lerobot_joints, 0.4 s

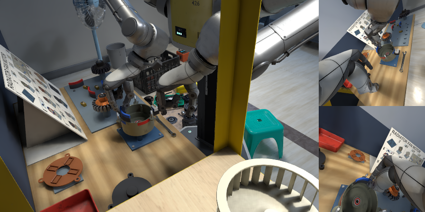R joints 119 13 -104 80 -96 79 -57, 595 124 106, 11 1 -99, 86 -51 9, 0, tips 17 42 134, 18 58 135, 7 49 68, -11 47 60. L joints 112 93 -123 106 -43 40 131, 550 321 166, 0 0 -100, -58 82 0, 31, tips 13 -18 134, 16 -83 135, 7 -47 80, -11 -44 71. Torso joints 657. Base. Camera 930 704 553, -53 -63 -56, -72 69 -8
{"right_j1.pos": 118.8, "right_j2.pos": 12.9, "right_j3.pos": -104.4, "right_j4.pos": 80.1, "right_j5.pos": -96.4, "right_j6.pos": 79.1, "right_j7.pos": -57.2, "right_grip.pos": 0, "right_thumb_x.pos": 17.2, "right_thumb_y.pos": 42.4, "right_thumb_z.pos": 133.8, "right_index_x.pos": 17.7, "right_index_y.pos": 57.6, "right_index_z.pos": 135.3, "right_middle_x.pos": 7.1, "right_middle_y.pos": 48.6, "right_middle_z.pos": 68.0, "right_ring_x.pos": -10.7, "right_ring_y.pos": 46.7, "right_ring_z.pos": 60.5, "left_j1.pos": 111.6, "left_j2.pos": 92.6, "left_j3.pos": -123.5, "left_j4.pos": 105.5, "left_j5.pos": -43.0, "left_j6.pos": 39.7, "left_j7.pos": 130.9, "left_grip.pos": 30, "left_thumb_x.pos": 13.3, "left_thumb_y.pos": -18.2, "left_thumb_z.pos": 133.7, "left_index_x.pos": 16.3, "left_index_y.pos": -83.5, "left_index_z.pos": 135.4, "left_middle_x.pos": 7.0, "left_middle_y.pos": -47.2, "left_middle_z.pos": 80.1, "left_ring_x.pos": -11.1, "left_ring_y.pos": -43.8, "left_ring_z.pos": 71.1, "t1.pos": 657.0, "forward.pos": 0.0, "left.pos": 0.0, "turn_left.pos": 0.0}

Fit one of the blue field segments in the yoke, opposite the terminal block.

{"right_j1.pos": 118.4, "right_j2.pos": 12.6, "right_j3.pos": -104.7, "right_j4.pos": 80.4, "right_j5.pos": -96.8, "right_j6.pos": 78.9, "right_j7.pos": -56.6, "right_grip.pos": 0, "right_thumb_x.pos": 18.3, "right_thumb_y.pos": 57.9, "right_thumb_z.pos": 128.6, "right_index_x.pos": 20.3, "right_index_y.pos": 40.8, "right_index_z.pos": 128.3, "right_middle_x.pos": 7.1, "right_middle_y.pos": 48.1, "right_middle_z.pos": 68.3, "right_ring_x.pos": -10.7, "right_ring_y.pos": 46.1, "right_ring_z.pos": 60.6, "left_j1.pos": 111.6, "left_j2.pos": 92.6, "left_j3.pos": -123.5, "left_j4.pos": 105.5, "left_j5.pos": -43.0, "left_j6.pos": 39.7, "left_j7.pos": 130.9, "left_grip.pos": 30, "left_thumb_x.pos": 13.5, "left_thumb_y.pos": -18.3, "left_thumb_z.pos": 133.7, "left_index_x.pos": 16.5, "left_index_y.pos": -83.4, "left_index_z.pos": 135.4, "left_middle_x.pos": 6.2, "left_middle_y.pos": -46.6, "left_middle_z.pos": 79.9, "left_ring_x.pos": -11.1, "left_ring_y.pos": -43.2, "left_ring_z.pos": 70.5, "t1.pos": 657.0, "forward.pos": 0.0, "left.pos": 0.0, "turn_left.pos": 0.0}
